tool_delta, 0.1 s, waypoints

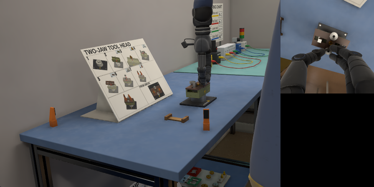R 242 268 1240, 0 100 0, 30 0 95, 12, tips 0 -17 176, 15 16 177, -15 17 178. Camera 1233, -2 25 97, 100 7 0

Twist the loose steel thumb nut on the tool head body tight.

R500502502500500554495t500503499i500498500m500497500
